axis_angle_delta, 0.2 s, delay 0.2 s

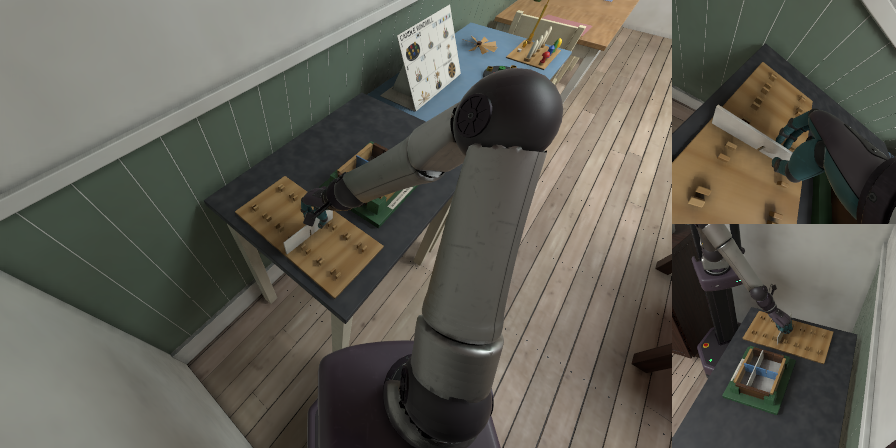R 516 187 56, 0 0 -100, 74 68 0, 21, tips 15 29 124, 24 65 125, 6 65 125, -10 41 66, -22 39 59. Camera 16 151 731, 58 -2 -81, -4 -100 0

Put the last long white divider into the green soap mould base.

position: 0.0 0.0 -0.1; rotation: -0.09 -0.95 0.31 0.1; gripper: 1.4; thumb: 0.0 0.5 0.0; index: 0.0 -0.5 0.0; middle: 0.0 -0.4 0.0; ring: 0.0 0.0 0.0; little: 0.1 0.0 -0.1
